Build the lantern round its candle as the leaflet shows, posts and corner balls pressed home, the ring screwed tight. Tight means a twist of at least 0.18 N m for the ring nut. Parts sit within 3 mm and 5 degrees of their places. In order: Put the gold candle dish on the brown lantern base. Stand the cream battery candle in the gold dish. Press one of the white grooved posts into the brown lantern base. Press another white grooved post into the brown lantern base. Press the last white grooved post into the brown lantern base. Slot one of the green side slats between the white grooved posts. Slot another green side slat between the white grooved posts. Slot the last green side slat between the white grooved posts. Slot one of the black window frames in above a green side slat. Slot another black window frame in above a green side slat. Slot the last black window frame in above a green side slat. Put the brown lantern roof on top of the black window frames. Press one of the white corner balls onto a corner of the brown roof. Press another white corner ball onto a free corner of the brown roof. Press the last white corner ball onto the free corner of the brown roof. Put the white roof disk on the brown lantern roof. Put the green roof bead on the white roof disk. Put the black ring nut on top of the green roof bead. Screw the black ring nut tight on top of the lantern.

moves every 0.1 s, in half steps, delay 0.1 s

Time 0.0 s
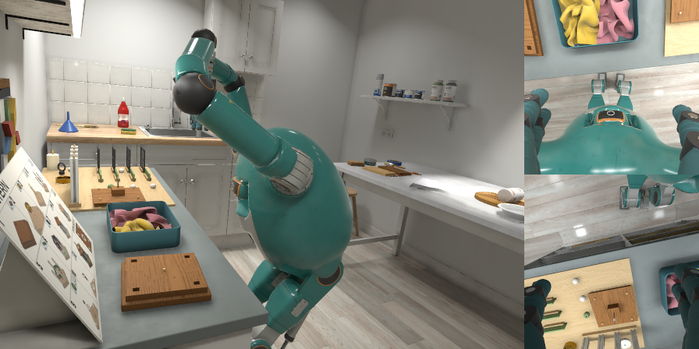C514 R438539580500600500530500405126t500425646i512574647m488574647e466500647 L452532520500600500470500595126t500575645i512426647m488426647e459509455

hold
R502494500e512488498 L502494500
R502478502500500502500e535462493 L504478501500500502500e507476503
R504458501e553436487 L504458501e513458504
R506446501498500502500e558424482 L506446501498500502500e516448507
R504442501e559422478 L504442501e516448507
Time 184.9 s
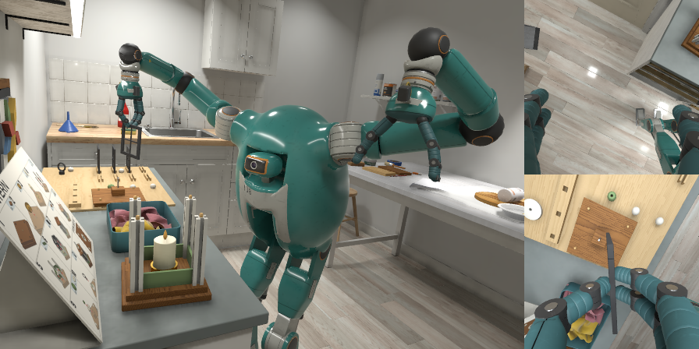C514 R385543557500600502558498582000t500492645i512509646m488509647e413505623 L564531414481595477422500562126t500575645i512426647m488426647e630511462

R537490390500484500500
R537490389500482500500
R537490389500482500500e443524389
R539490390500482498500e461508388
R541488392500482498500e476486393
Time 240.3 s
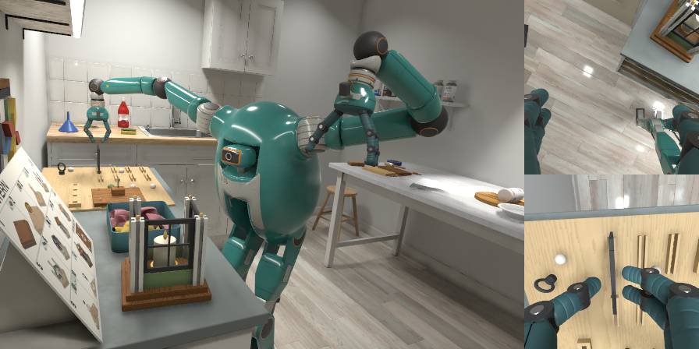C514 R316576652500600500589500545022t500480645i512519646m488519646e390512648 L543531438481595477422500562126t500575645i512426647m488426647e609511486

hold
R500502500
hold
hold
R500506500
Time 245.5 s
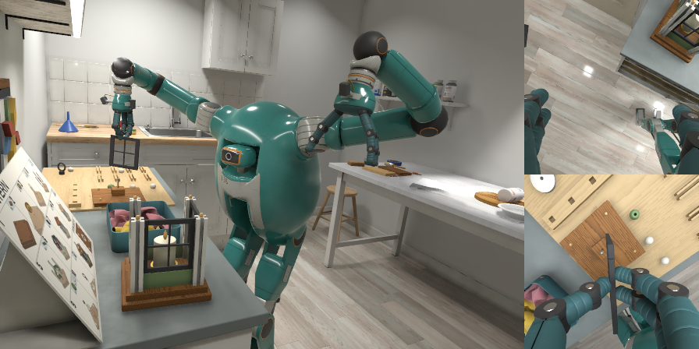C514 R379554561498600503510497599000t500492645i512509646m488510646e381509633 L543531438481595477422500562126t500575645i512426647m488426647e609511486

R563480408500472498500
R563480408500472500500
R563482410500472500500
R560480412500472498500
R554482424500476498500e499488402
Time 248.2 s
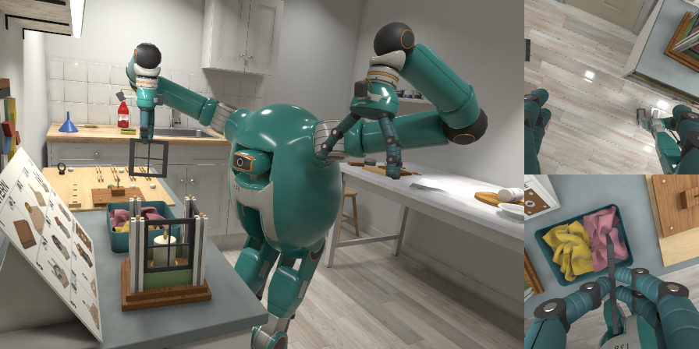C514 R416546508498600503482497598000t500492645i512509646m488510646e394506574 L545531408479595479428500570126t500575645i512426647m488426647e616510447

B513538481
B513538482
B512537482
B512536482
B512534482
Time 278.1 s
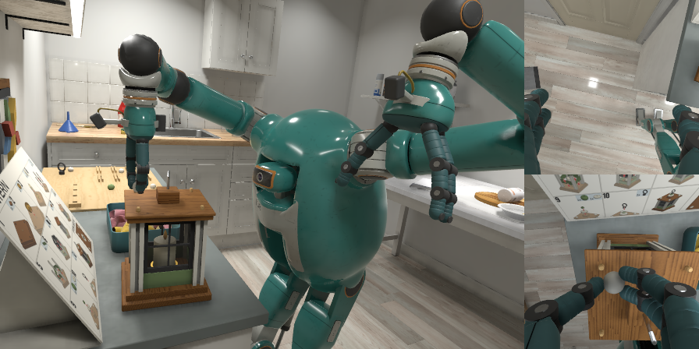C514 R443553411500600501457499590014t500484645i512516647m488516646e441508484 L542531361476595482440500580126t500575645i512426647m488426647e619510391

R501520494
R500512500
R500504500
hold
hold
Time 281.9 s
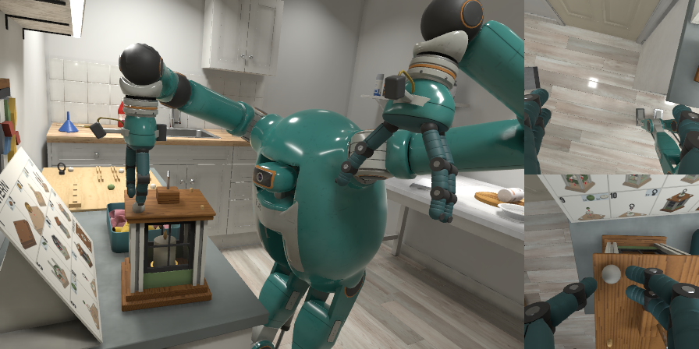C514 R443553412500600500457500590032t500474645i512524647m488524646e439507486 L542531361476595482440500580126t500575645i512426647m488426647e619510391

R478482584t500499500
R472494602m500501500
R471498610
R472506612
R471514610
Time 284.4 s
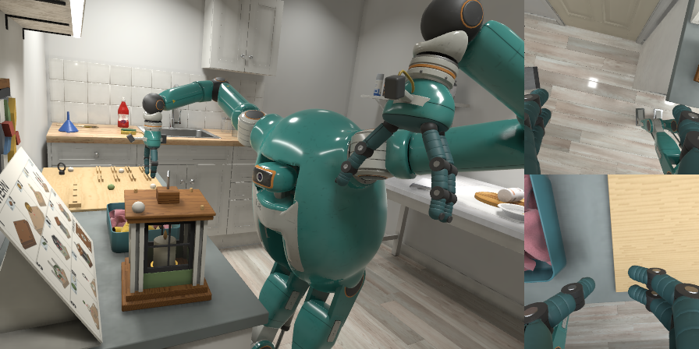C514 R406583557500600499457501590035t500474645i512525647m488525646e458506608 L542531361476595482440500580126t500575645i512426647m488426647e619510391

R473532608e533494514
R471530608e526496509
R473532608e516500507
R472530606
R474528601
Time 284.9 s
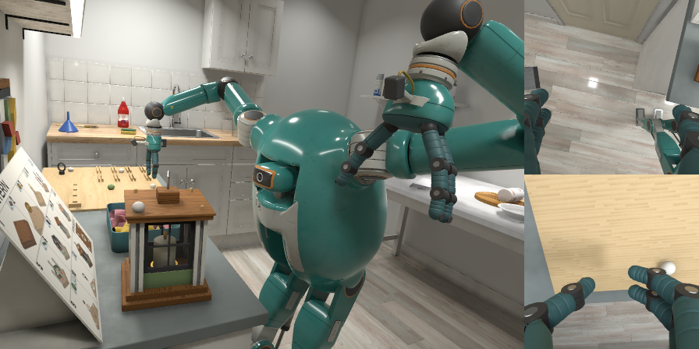C514 R399592586500600499457501590035t500474645i512525647m488525646e464506610 L542531361476595482440500580126t500575645i512426647m488426647e619510391

R476530595
R482530571
R487532546
R493530524
R498524509
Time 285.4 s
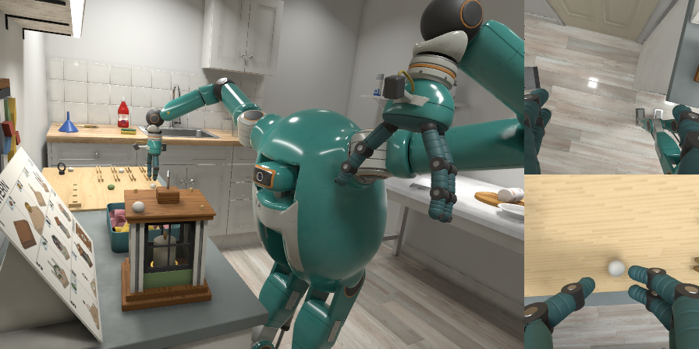C514 R394600603500600500457500590035t500474645i512526647m488525646e460507609 L542531361476595482440500580126t500575645i512426647m488426647e619510391

R500512500
hold
hold
R500500500
hold
R500506500
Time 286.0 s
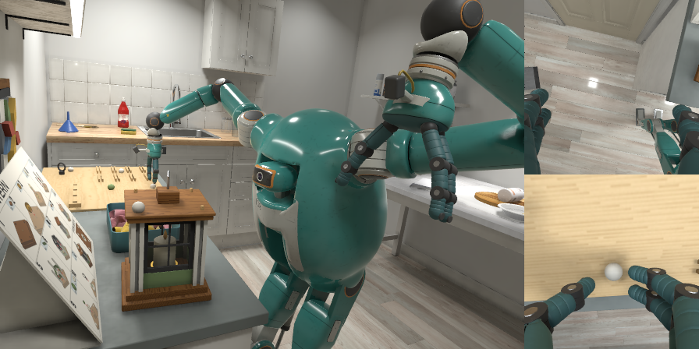C514 R394602603500600500457500590035t500474645i512526647m488525646e460507609 L542531361476595482440500580126t500575645i512426647m488426647e619510391

R500514500
R498524500
R500530500
R500528500
R500520500
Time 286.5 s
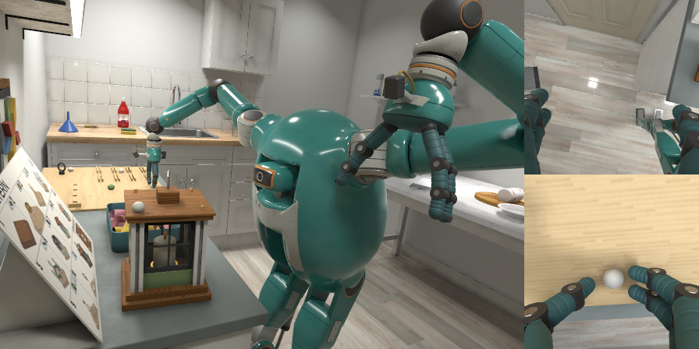C514 R394608603500600500457500590035t500474645i512526647m488525646e457508608 L542531361476595482440500580126t500575645i512426647m488426647e619510391

R500508500
hold
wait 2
Rt500505500i500495500m500495500
hold
Rt500505500i500495500
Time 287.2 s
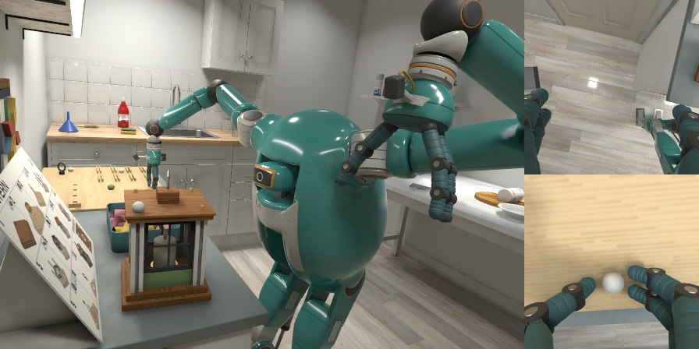C514 R394609603500600500457500590028t500477645i512523647m488522647e456509608 L542531361476595482440500580126t500575645i512426647m488426647e619510391

Rt500505500i500495500m500495500
Rt500505500i500495500m500495500
Rt500505500i500495500m500495500
Rt500505500i500495500m500495500
Rt500500499i500499500m500495500
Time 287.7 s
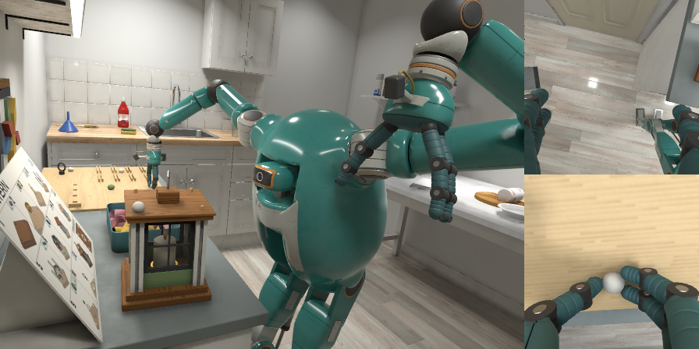C514 R394609603500600500457500590017t500483646i512517647m488517647e456509608 L542531361476595482440500580126t500575645i512426647m488426647e619510391

Rt500503499i500497499m500498499
Rt500507497i500494498m500496498
Rt500511496i500493497m500495497
Rt500508497i500494498m500496498
R500494500t500508497m500495498
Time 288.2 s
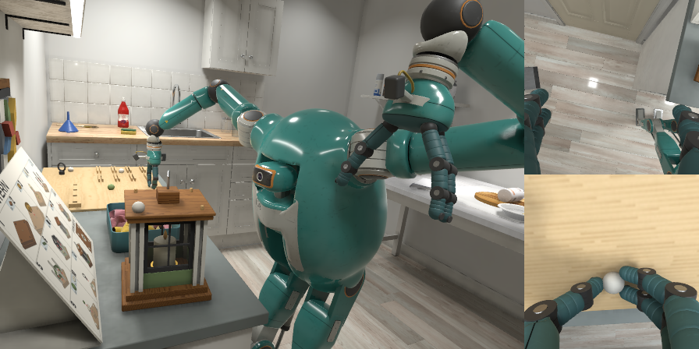C514 R394609603500600500457500590015t500484645i512516647m488516646e456509608 L542531361476595482440500580126t500575645i512426647m488426647e619510391

R500486500i500493498
R501472494e518500509
R503456485m500494498
R507452462t500508497
R514458430i500493497
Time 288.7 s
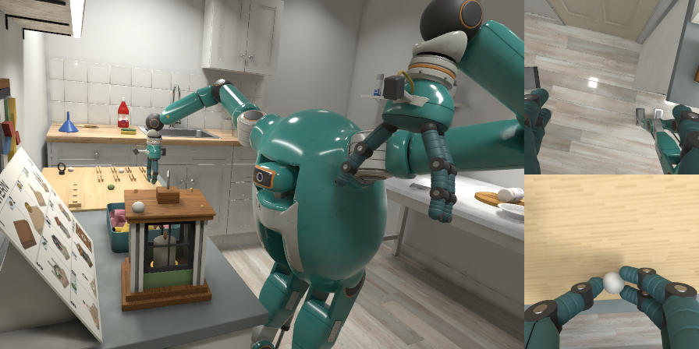C514 R395600599500600500457500590015t500484645i512516647m488516646e461507609 L542531362476595482440500580126t500575645i512426647m488426647e619510391

R520464406t500509497
R522468396i500492497
R525468393
R527468391m500493498e487506496
R527466392t500510496
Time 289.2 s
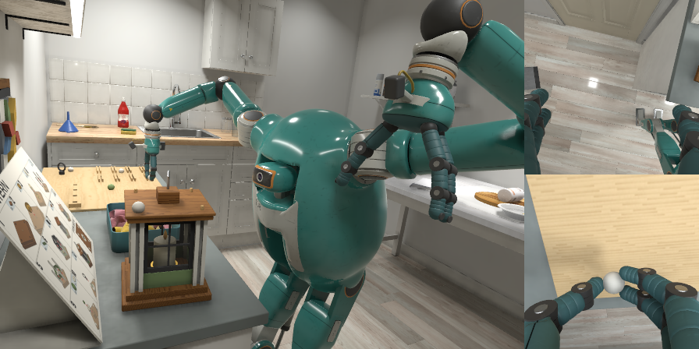C514 R401591571500600500457500590015t500484645i512516646m488515646e461506609 L542531361476595482440500580126t500575645i512426647m488426647e619510391

R527464391i500491497
R530466394
R530468396
R532468396
R536468395
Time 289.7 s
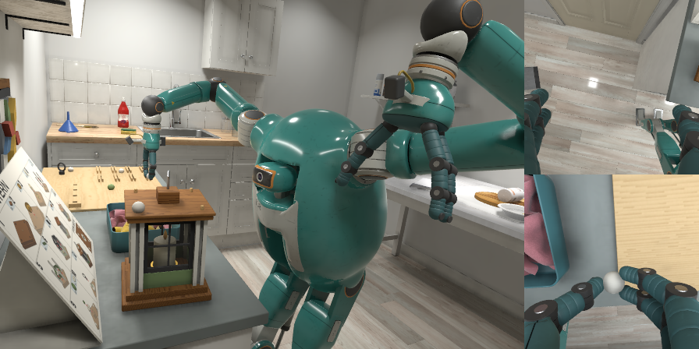C514 R409582542500600500457499590015t500484645i512516646m488515646e450508603 L542531361476595482440500580126t500575645i512426647m488426647e619510391

R536468397
R540468394
R540468394
R540468396e434504424
R541468398
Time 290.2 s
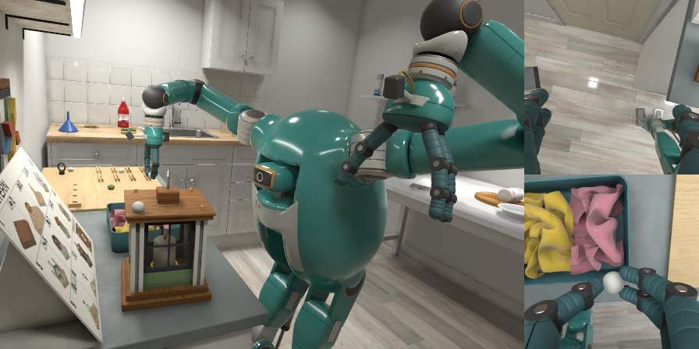C514 R420573513500600500457500590014t500484645i512516646m488515646e432511587 L542531361476595482440500580126t500575645i512426647m488426647e619510391

R543468400
R547470399
R547466399
R547466401
R549468400e479482386
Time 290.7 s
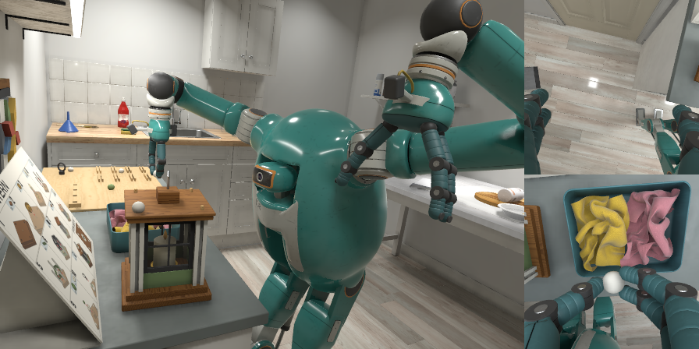C514 R432563486500600500457500590014t500484645i512516646m488515646e418510559 L542531361476595482440500580126t500575645i512426647m488426647e619510391

R554468401e491474385
R554466403
R554466403
R554468405
R556468405
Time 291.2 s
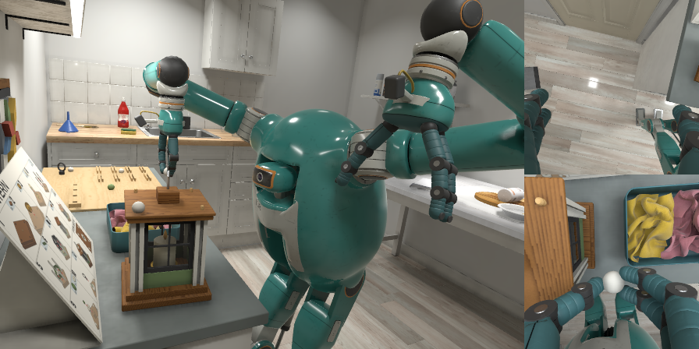C514 R447554459500600501457499590014t500484645i512516646m488515646e419504528 L542531361476595482440500580126t500575645i512426647m488426647e619510391

R558470405
R559478407
R561488406e550484404
R563498406
R562504412
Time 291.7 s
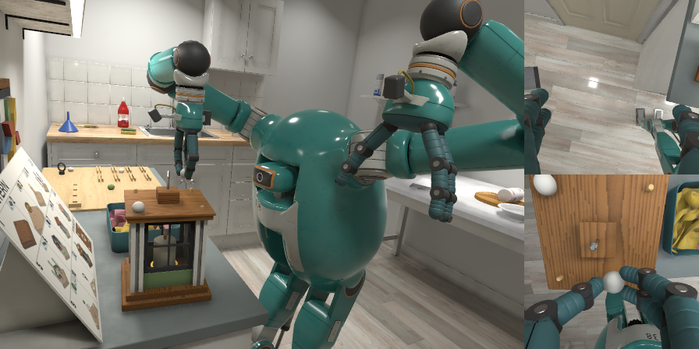C514 R464550433500600501457499590014t500484645i512516646m488515646e431500500 L542531361476595482440500580126t500575645i512426647m488426647e619510391

R553516428
R537530450
R521532471
R508526488
R502516498
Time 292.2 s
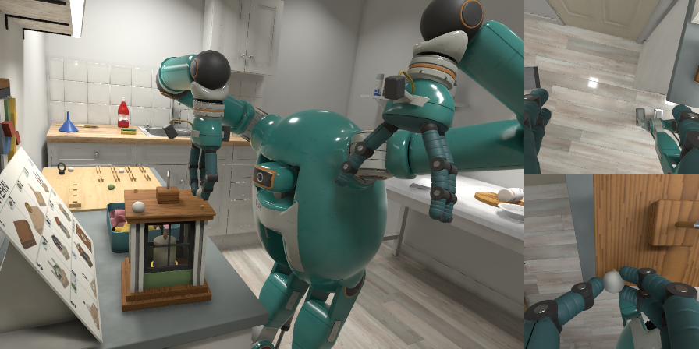C514 R472556421500600500457500590014t500484645i512516646m488515646e439503487 L542531361476595482440500580126t500575645i512426647m488426647e619510391

hold
R500502500
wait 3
R500502502
R501504504
R501506504
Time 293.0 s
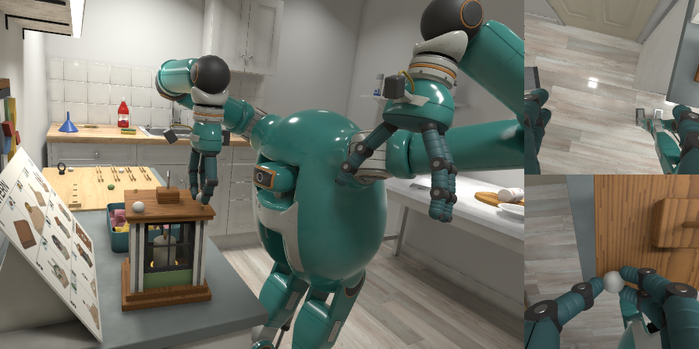C514 R473557421500600500457500590014t500484645i512516646m488515646e439504488 L542531361476595482440500580126t500575645i512426647m488426647e619510391

R500506502
R500508500
R500510500
R500510500
R500510500
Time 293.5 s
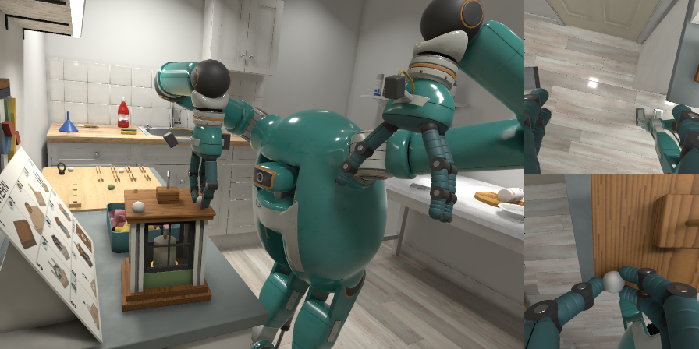C514 R473559421500600500457500590014t500484645i512516646m488515646e438505488 L542531361476595482440500580126t500575645i512426647m488426647e619510391

R500510500
R500512500
R500512500
R500510500
R500514500
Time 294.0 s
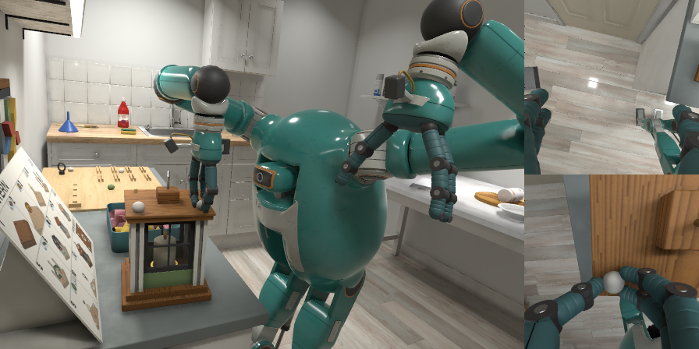C514 R473561421500600500457500590014t500484645i512516646m488515646e438506487 L542531361476595482440500580126t500575645i512426647m488426647e619510391

R500518500
R500500500
hold
hold
hold
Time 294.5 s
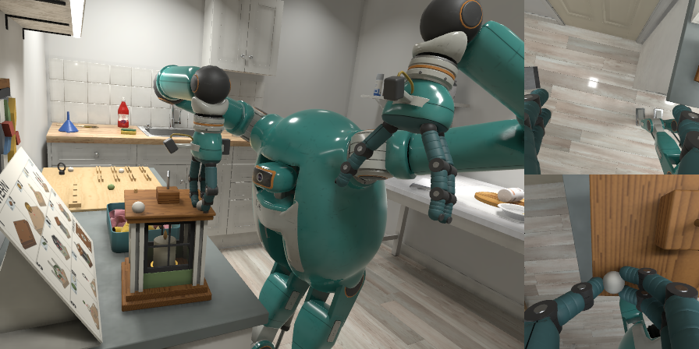C514 R473561421500600500457500590014t500484645i512516646m488515646e438506487 L542531361476595482440500580126t500575645i512426647m488426647e619510391

hold
hold
R498498500
hold
R500498500
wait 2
R500498500t500505499i500495499m500497499
R500496500t500499500i500499500m500499500
R500494500t500499500i500501500m500502500
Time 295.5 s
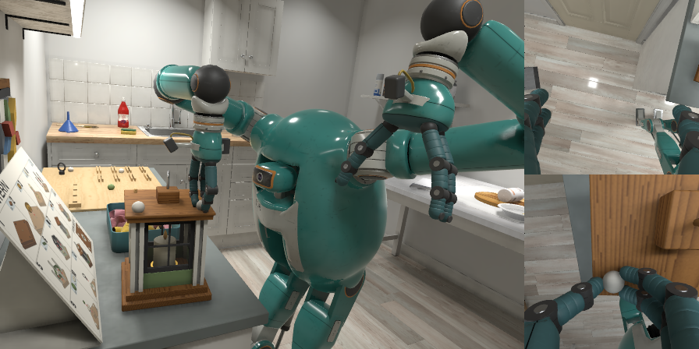C514 R473561421500600500457500590016t500483645i512517647m488515646e438506487 L542531361476595482440500580126t500575645i512426647m488426647e619510391

R500494498t500498500i500503500m500503500
R500488500t500497500i500504500m500504500
R500480502t500492500i500508500m500508500
R494464509500504500500m500508500
R488454523500508500500
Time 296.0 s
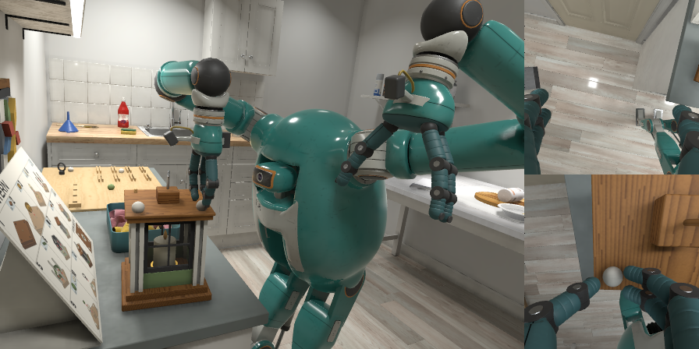C514 R472556422500600500458500591029t500476645i512523647m488522646e438503488 L542531361476595482440500580126t500575645i512426647m488426647e619510391

R474466552500516500500t500497500
R459486580502524500500
R450500596502530500500
R451508602500532500500
R452514604500534500500
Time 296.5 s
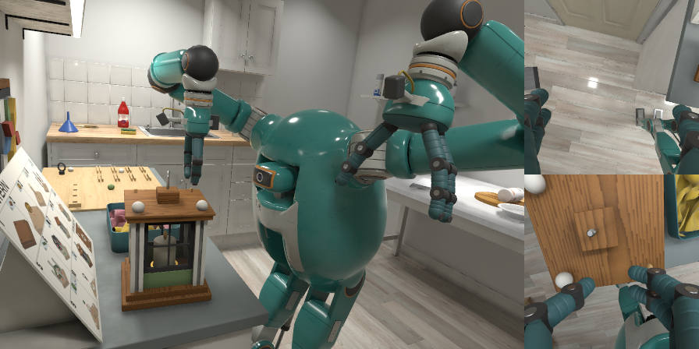C514 R462552443500600499480501598035t500473645i512525647m488525646e426500509 L542531361476595483440500580126t500575645i512426647m488426647e619510391

R451516602502534500500e463500608
R453518601502534500500e473500608
R454522603502536500500e477506617
R454528605502536498500e485512619
R454524605502536500500
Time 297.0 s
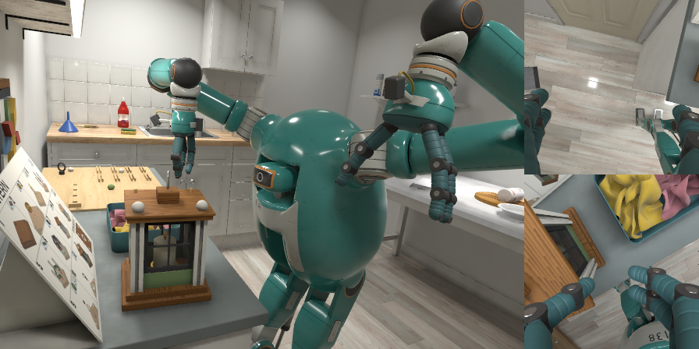C514 R449558472500600499513501599035t500473645i512525647m488525646e419502540 L542531361476595483440500580126t500575645i512426647m488426647e619510391

R455524603502536500500
R455528603502536500500
R454528605502536500500
R456530607502538500500
R458528604500538500500
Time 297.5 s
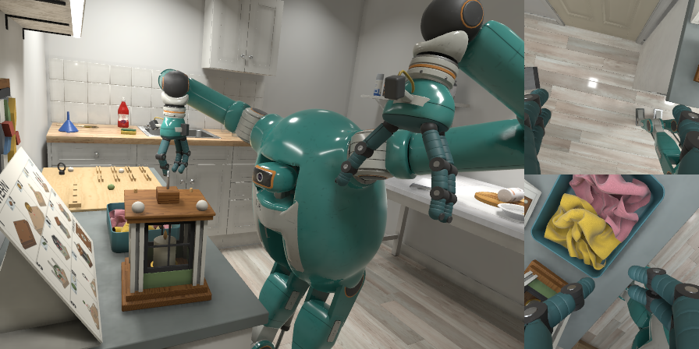C514 R437565500501600500546500589035t500473645i512525647m488525646e425507575 L542531361476595483440500580126t500575645i512426647m488426647e619510391

R460526604500538502500
R460524604502540502500
R460522604502542500500
R458524606502542500500
R459526608500542500500e585504567
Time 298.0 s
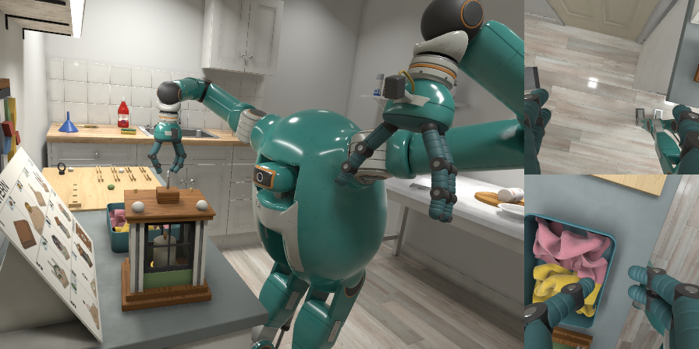C514 R425572529501600500576500565035t500473645i512525647m488525646e446509601 L542531361476595483440500580126t500575645i512426647m488426647e619510391

R463526608500544502500e583506557
R464526605500544502500e576504544
R465526607502546500500e568500533
R465526607502548500500e560496525
R468526606502548502500e553496518
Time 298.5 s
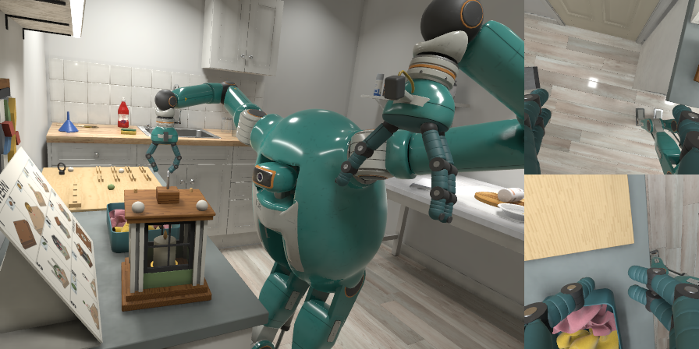C514 R416579559501600500596499526035t500473645i512525647m488525646e466509612 L542531361476595482440500580126t500575645i512426647m488426647e619510391

R469526608500550502500e546496515
R471524610500550500500e537496511
R475526609502552500500e526498507
R477528609502554502500e519500504
R477526611500558502500e513500504
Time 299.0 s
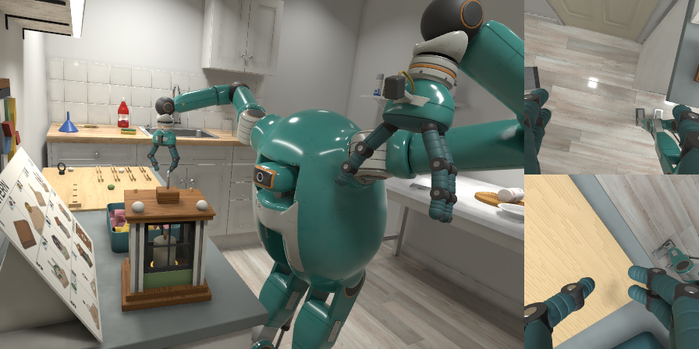C514 R408587589500600500597500478035t500473645i512525647m488525646e476509615 L542531361476595482440500580126t500575645i512426647m488426647e619510391

R480526612500560500500e504500501
R482526612502560500500e496502499
R486528611502564500500e489504498
R488528611502566502500e485506499
R492526610502568502500e481508498
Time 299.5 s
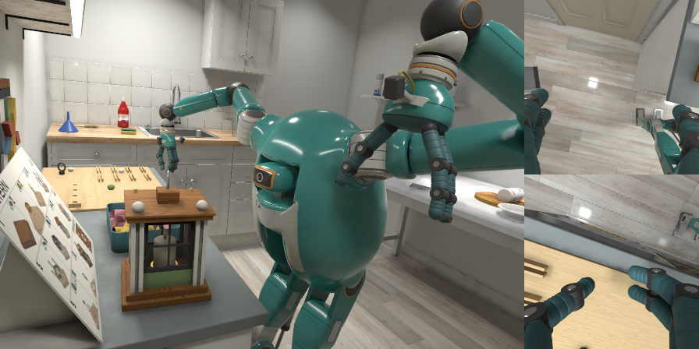C514 R404595623500600500563500422035t500473645i512525647m488525646e474510615 L542531361476595482440500580126t500575645i512426647m488426647e619510391

R497524607500568502500e477512497
R502520589500560502500e477512497
R504516573502550500500e479512496
R504510548502536500500
R503506526502522500500
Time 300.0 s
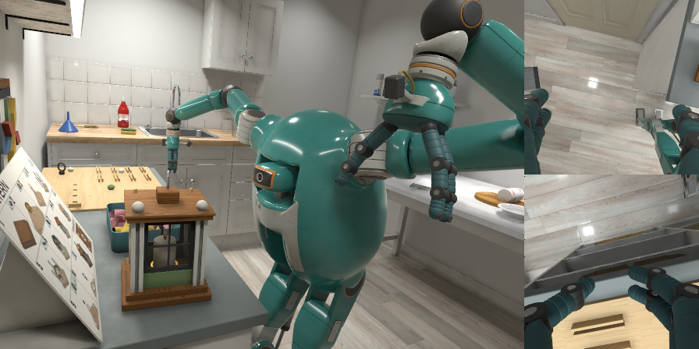C514 R404599642500600500522500403035t500473645i512525647m488525646e468513614 L542531361476595482440500580126t500575645i512426647m488426647e619510391

R502502512
hold
hold
hold
B500499501
B498495504
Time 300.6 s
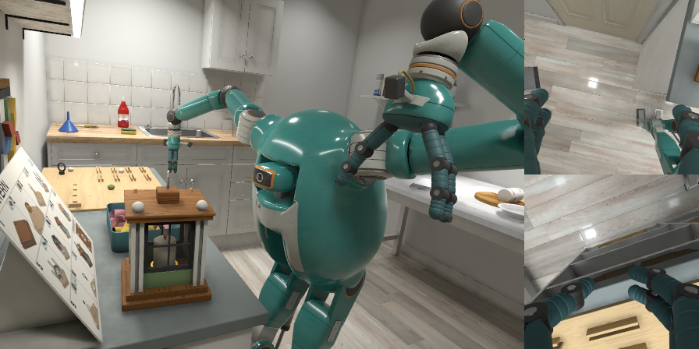C514 R405599644500600500519500402035t500473645i512525647m488525646e467513614 L542531361476595482440500580126t500575645i512426647m488426647e619510391

B496489509
B495483514
B494478518
B492473521
B491469524
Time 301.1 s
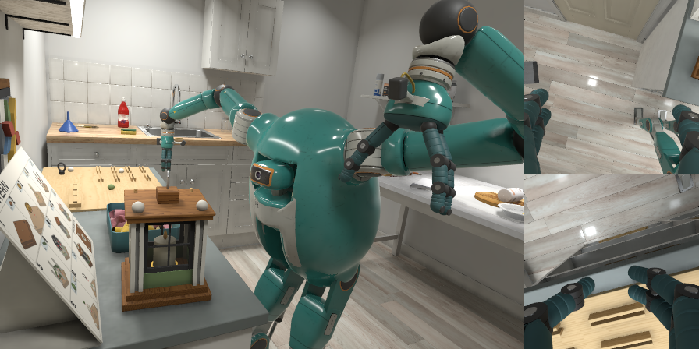C514 R393599645500600501524501403035t500473645i512525647m488525646e457513619 L546531371477595481436500577126t500575645i512426647m488426647e621510405

B490467526
B490466528
B490464529
B490464529
B490466528
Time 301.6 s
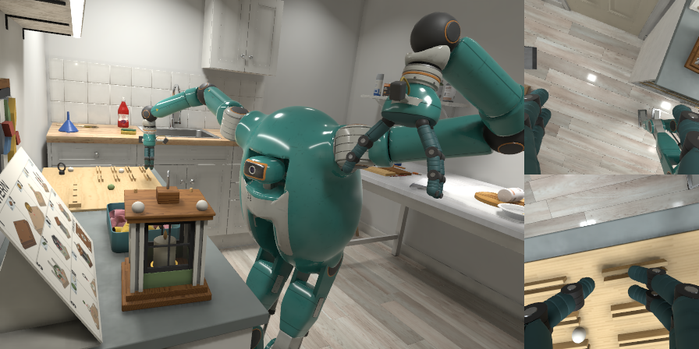C514 R371599648500600500534500406035t500473645i512525647m488525646e438513628 L552531391479595479428500570126t500575645i512426647m488426647e624510433

B490468526
B491471523
B492475520
B494479517
B496485513
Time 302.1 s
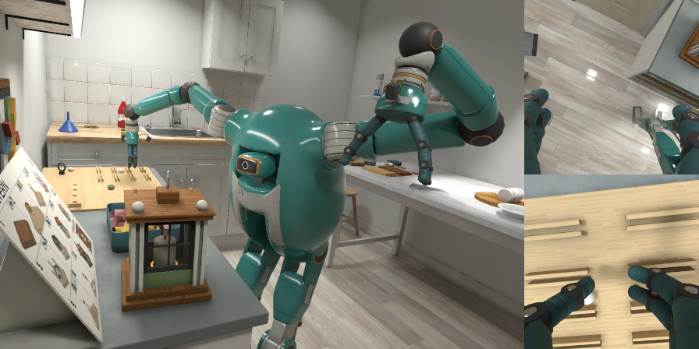C514 R354600648500600500542500409035t500473645i512525647m488525646e422513634 L556531408481595477423500563126t500575645i512426647m488426647e623510455

B497490508
hold
hold
hold
hold
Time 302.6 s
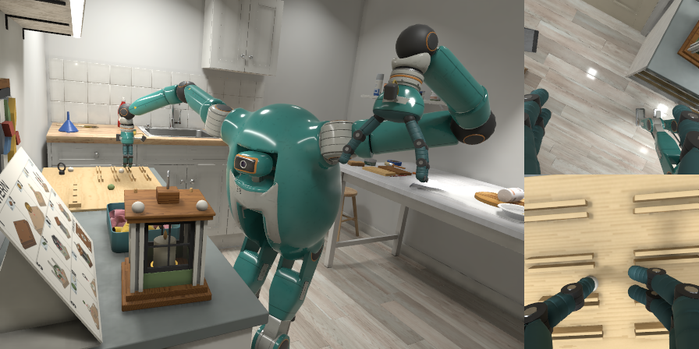C514 R351599647500600500543500410035t500473645i512525647m488525646e419513635 L556531410481595477422500562126t500575645i512426647m488426647e623510459

hold
hold
hold
hold
R491500508
R483502516
